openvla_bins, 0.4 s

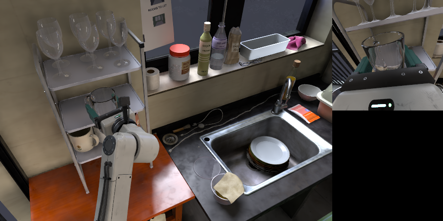R -198 -19 755, -60 -51 62, 80 -39 45, 78. Camera 948, -1 -76 -64

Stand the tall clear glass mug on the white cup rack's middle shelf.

96 99 162 128 128 128 186
